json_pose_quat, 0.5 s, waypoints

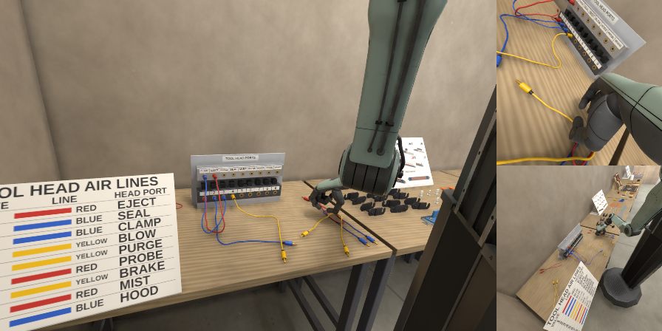R 161 -457 51, 0 -1 -100, 97 -24 0, 9, tips 22 36 129, 24 76 131, 8 52 90, -13 48 79. Base. Camera 103 386 491, 41 -85 -32, -89 -45 6
{"arm": {"position": [0.161, -0.457, 0.051], "rotation": [0.003, 0.786, 0.618, -0.002], "gripper": 0.009, "thumb": [0.022, 0.036, 0.129], "index": [0.024, 0.076, 0.131], "middle": [0.008, 0.052, 0.090], "ring": [-0.013, 0.048, 0.079]}, "base": [0.000, 0.000, 0.000]}

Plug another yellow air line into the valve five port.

{"arm": {"position": [0.195, -0.343, 0.032], "rotation": [-0.045, 0.828, 0.555, 0.064], "ring": [-0.013, 0.049, 0.079]}}
